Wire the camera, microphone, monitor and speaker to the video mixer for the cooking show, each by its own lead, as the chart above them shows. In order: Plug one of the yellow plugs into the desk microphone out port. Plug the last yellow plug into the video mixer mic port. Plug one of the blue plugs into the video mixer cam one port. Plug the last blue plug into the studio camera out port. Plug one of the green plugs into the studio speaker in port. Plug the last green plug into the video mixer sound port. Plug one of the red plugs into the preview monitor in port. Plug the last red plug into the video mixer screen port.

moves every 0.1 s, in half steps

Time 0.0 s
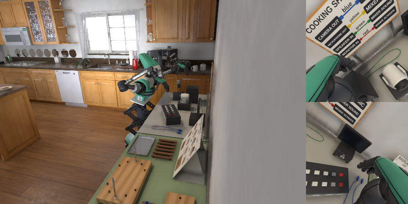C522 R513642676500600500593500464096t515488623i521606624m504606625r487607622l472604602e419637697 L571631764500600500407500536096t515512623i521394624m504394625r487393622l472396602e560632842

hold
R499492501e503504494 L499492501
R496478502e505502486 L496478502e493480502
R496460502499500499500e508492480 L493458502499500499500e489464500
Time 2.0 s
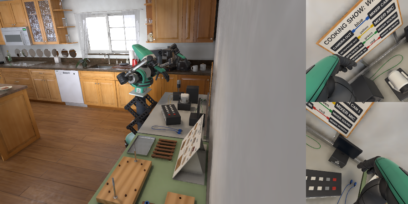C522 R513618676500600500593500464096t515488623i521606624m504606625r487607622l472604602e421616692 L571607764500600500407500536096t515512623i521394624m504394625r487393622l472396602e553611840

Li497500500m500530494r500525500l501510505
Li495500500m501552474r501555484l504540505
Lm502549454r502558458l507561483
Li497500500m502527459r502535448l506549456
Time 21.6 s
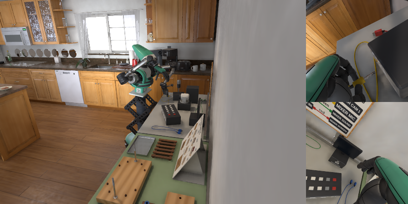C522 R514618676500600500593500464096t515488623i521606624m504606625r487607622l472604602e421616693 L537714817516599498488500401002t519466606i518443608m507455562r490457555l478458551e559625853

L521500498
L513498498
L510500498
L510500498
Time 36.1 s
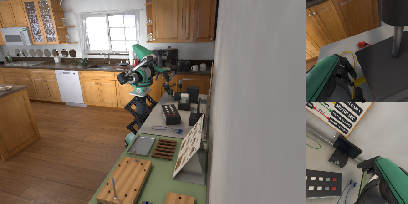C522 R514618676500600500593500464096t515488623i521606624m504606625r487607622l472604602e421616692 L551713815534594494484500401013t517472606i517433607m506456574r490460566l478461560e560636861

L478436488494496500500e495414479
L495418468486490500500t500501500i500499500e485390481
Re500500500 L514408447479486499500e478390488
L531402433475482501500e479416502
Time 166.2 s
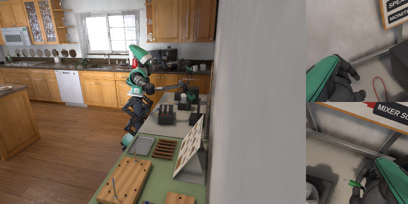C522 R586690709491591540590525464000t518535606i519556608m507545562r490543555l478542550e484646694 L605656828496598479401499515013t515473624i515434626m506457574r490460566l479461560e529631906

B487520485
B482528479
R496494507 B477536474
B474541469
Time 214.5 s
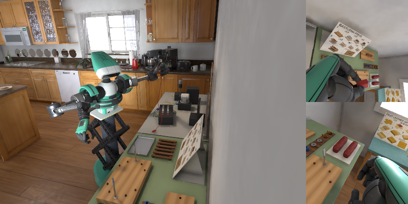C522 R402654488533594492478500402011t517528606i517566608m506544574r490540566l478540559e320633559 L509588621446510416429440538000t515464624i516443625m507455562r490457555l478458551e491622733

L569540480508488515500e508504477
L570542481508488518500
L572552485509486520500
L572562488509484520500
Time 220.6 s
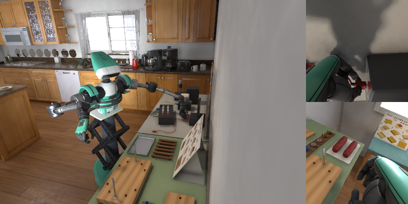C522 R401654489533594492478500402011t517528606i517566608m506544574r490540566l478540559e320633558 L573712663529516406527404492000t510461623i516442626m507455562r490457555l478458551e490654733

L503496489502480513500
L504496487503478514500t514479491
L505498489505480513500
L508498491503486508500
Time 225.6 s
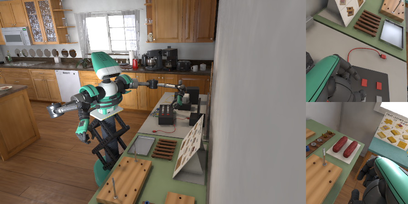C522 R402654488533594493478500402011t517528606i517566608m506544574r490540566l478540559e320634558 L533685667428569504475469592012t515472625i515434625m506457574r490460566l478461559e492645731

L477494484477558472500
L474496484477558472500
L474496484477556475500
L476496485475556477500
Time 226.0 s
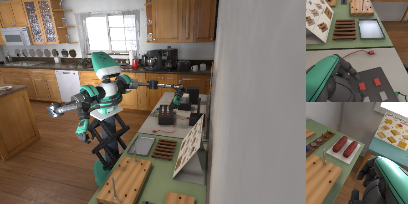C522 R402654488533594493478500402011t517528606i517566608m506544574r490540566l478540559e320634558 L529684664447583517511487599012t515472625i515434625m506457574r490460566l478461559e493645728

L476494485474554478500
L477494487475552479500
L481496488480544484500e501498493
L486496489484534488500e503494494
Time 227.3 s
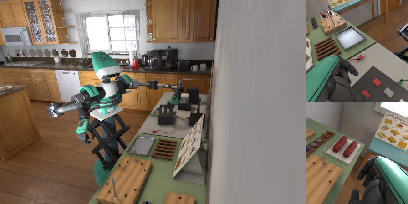C522 R402654488533594493478500402011t517528606i517566608m506544574r490540566l478540559e320634558 L525684660468593517547500588039t514489627i514414628m506456574r490460566l478461559e493645726

Lt501523496
hold
Lt500505499i500496499
hold
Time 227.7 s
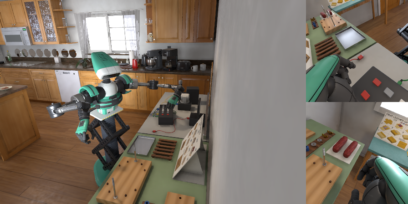C522 R402654488533594493478500402011t517528606i517566608m506544574r490540566l478540559e320634558 L525684660468593517547500588070t515512623i516396624m506456574r490460566l478461559e493645726

hold
hold
B501495503
B502486508
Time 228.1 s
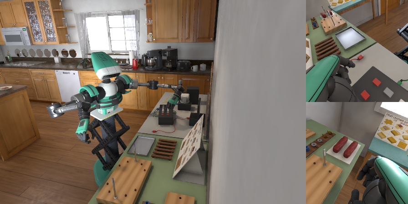C522 R403654488533594492479500402011t517528606i517566608m506544574r490540566l478540559e320634558 L525684661467593517547500588072t515512623i515394624m506456574r490460566l478461559e493645726

B504475513
B506466518
B509456523
B510449528
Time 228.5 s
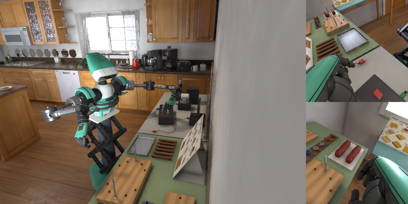C522 R406654475534594494484500401011t517528606i517566608m506544574r490540566l478540559e320634543 L518684655467593515542500591072t515512623i515394624m506456574r490460566l478461559e484645720

B511442531
B512438534
B514434536
B514432537
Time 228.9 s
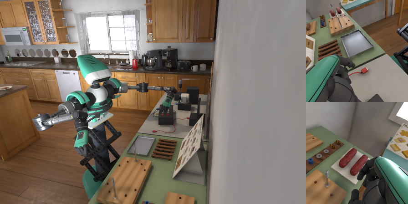C522 R414654455534594498494500400011t517528606i517566608m506544574r490540566l478540559e322634515 L508683644465593512533500595072t515512623i515394624m506456574r490460566l478461559e469645706

B514431536
B513433535
B512437534
B511443532
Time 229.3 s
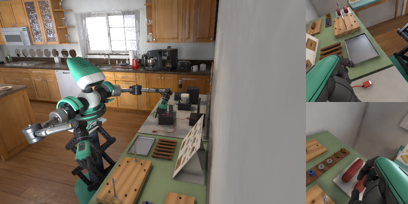C522 R424655434534594502504500400011t517528606i517566608m506544574r490540566l478540559e326634484 L499683632464593509523500597072t515512623i515394624m506456574r490460566l478461559e453645690

B510449528
B509456523
B506465518
B504476513
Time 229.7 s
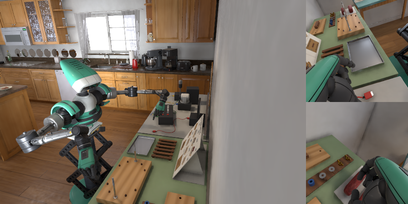C522 R431655421534594504510500401011t517528606i517566608m506544574r490540566l478540559e331634464 L494684623464593507517500599072t515512623i515394624m506456574r490460566l478461559e444645678

B502486508
hold
hold
hold
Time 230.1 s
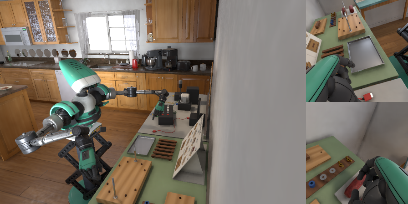C522 R433654421534594504511500401011t517528606i517566608m506544574r490540566l478540559e333634460 L493684624464593506516500599072t515512623i515394624m506456574r490460566l478461559e442645676

hold
hold
hold
hold
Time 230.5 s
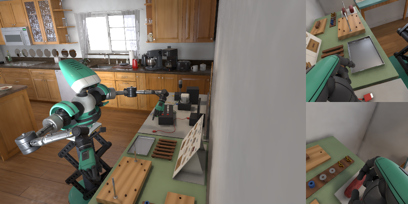C522 R433655420534594504511500401011t517528606i517566608m506544574r490540566l478540559e333634460 L493684623464593506516500599072t515512623i515394624m506456574r490460566l478461559e442645675

hold
hold
hold
hold
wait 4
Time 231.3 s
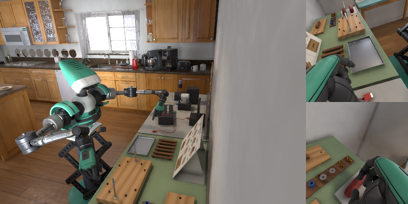C522 R433654421534594504511500401011t517528606i517566608m506544574r490540566l478540559e333634460 L493684623464593506516500599072t515512623i515394624m506456574r490460566l478461559e442645676

hold
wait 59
L499522499t500497501i500506502
L499550499t500492502i500512502
L497578497500502500500t500487501i500515500
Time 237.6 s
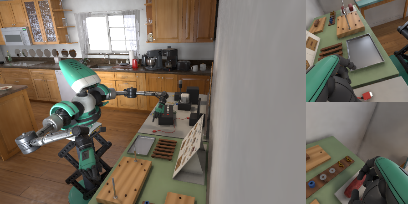C522 R433654421534594504511500401011t517528606i517566608m506544574r490540566l478540559e333634460 L493690623464593506516500599061t515506625i515405626m506456574r490460566l478461559e441647675

L498592496t500488500i500511496
L498598496500502497500t500491497i500510489
L500592497500502497500t500492492i501511484
L500574494t501489484i501510487
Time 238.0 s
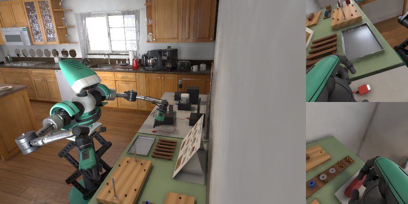C522 R433654421534594504511500401011t517528606i517566608m506544574r490540566l478540559e333634460 L493709622464593506518500598037t516491619i516422611m506456574r490460566l478461559e441654673

L500554494t500490485i500503493e505514486
L498530496t500492491i500503499
Lt500496497i500502500
Lt500497499
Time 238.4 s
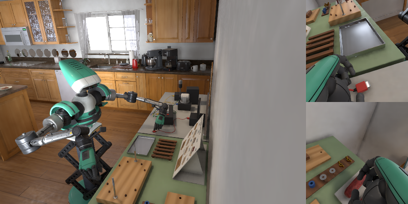C522 R433654421534594504511500401011t517528606i517566608m506544574r490540566l478540559e333634460 L493715622465593506518500598026t516482607i516425608m506456574r490460566l478461559e442656671

L500498500500502500500t500496499i500503499l501500500
Lt500499500i500501500
hold
L500502500t500499500i500502500
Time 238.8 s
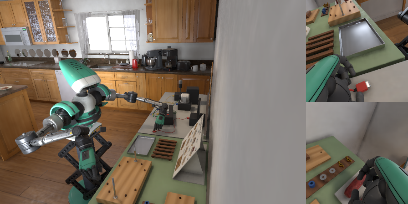C522 R433654421534594504511500401011t517528606i517566608m506544574r490540566l478540559e333634460 L493715621465593507519500598023t516480607i516427608m506456574r490460566l479461559e442656670

L500518500t500500499
L500536500t501495498i501506498m500500498r500500498l500500499
L500544500t500499500i500501500m500500501r500500501l500501500
L501538499t501495499i501504499m500500499r500500499l500500499
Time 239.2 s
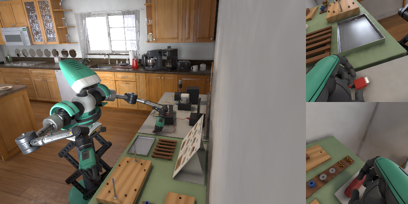C522 R433654421534594504511500401011t517528606i517566608m506544574r490540566l478540559e333634460 L493722622464593507519500598018t516477606i517431607m506457574r490460566l479461559e442658668

L501522499t500500501i499498501m500500501r500500501l500500501
hold
L499500501t500502501
Li500499500
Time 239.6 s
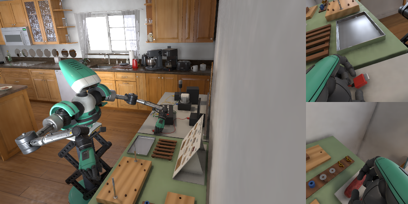C522 R433654421534594504511500401011t517528606i517566608m506544574r490540566l478540559e333634460 L493724621465593507519500598018t517476606i517429608m506457574r490460566l479461560e442660667

Lt500502500
hold
hold
Lt500501501
L500500500500502500500
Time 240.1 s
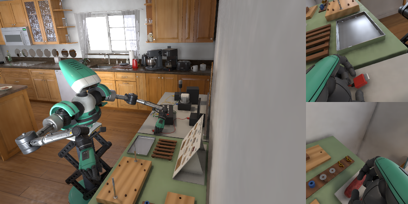C522 R433654421534594504511500401011t517528606i517566608m506544574r490540566l478540559e333634460 L493724621465593507519500598020t517477606i517429607m506457574r490460566l479461560e442660667

L500502500
hold
hold
Lt499497500i500503500
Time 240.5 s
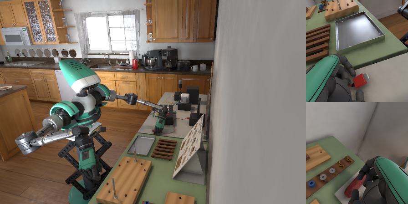C522 R433654421534594504511500401011t517528606i517566608m506544574r490540566l478540559e333634460 L493724621465593507520500598020t517478606i517429607m506457574r490460566l479461560e442660667

Lt500495500i500505500
L500502500499498499500
Li501505500
Lt500498500i501505500
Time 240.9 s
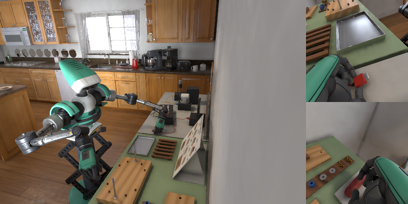C522 R433654421534594504511500401011t517528606i517566608m506544574r490540566l478540559e333634460 L493724621465594507519500598012t518473606i518435608m506457574r490460566l479461560e442660668

L499500499t500498500i501505500
Lt500497500i500505500
Lt500499500i499500500
Lt500498499i500503499m500500499r500500499l500500499
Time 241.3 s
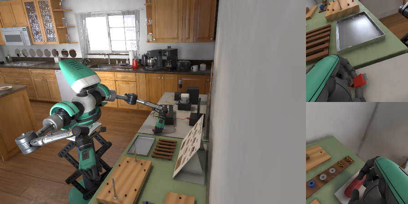C522 R433654421534594504511500401011t517528606i517566608m506544574r490540566l478540559e333634460 L493724621465594507519500598009t518472606i518438608m506457574r490460566l479461560e442660668

Lt500496499i501505498m500500497r500500497l500500497
Lt500496499l501500497
Lt500497499i501504499m500500497r500500497
Lt500498499m500500497r500500497l501499498
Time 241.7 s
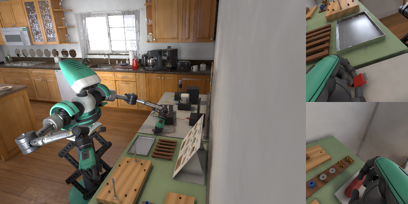C522 R433654421534594504511500401011t517528606i517566608m506544574r490540566l478540559e333634460 L493724621465594507519500598008t518470607i518439608m506456570r490460562l479461557e442660668

L500498500t500496498i501506498m500500497
L500492500501502501500t500493497i501508496m500500497r500499498l500500498
L500484500i501509496m500500497r500499497l500500498
L500478500t500493497m500500497l500500498
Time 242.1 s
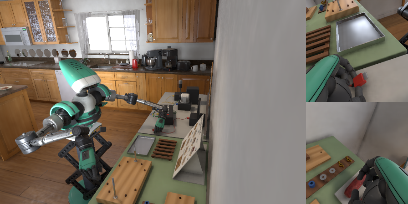C522 R433654421534594504511500401011t517528606i517566608m506544574r490540566l478540559e333634460 L493722621465593507520500598007t518469606i518439608m506456566r491459559l479460554e442659667

L501472501m500500497r499499497l500499498
L501468501m500499498l500499498
L501472499499500501500
L500484500m500499499r500499499l500499499
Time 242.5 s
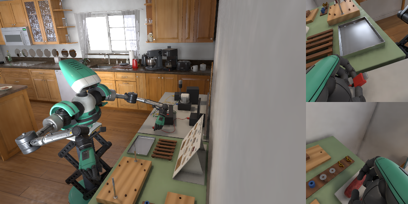C522 R433654421534594504511500401011t517528606i517566608m506544574r490540566l478540559e333634460 L493716621465593507520500598007t518469607i518439608m506455564r490459557l478459552e442657669

hold
hold
hold
L494490503501486499500
L489480506500472497500
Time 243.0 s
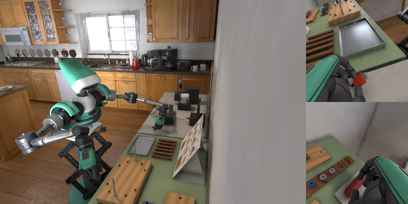C522 R433655420534594504511500401011t517528606i517566608m506544574r490540566l478540559e333634460 L493716621464593506517500599007t518469607i518439608m506455563r490458556l478458551e441657671

L481468512498458496500t500492496i502510495r500499499
L475462515498448493500t500493497i502509496
L471456516497438492500i502510495
L467454518497434492500t501491496i502512494
